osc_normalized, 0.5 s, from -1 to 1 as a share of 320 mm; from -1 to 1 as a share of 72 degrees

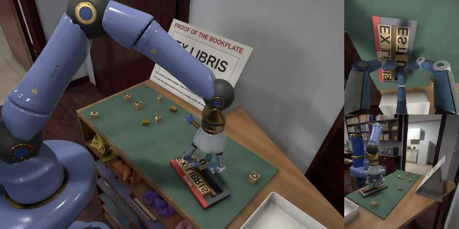R 462 -250 61, 0 0 -100, 83 -56 0, 23, tips 0 -23 133, 19 11 133, -12 7 130. Base. Camera 55 -555 642, 51 59 -62, 77 -64 4

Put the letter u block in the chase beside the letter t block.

[0.001, -0.001, -0.032, -0.040, 0.003, -0.033, 0.89, 0.000, 0.000, 0.000, 0.000, 0.000, 0.000, 0.000, 0.000, 0.000, 0.000, 0.000, 0.000]
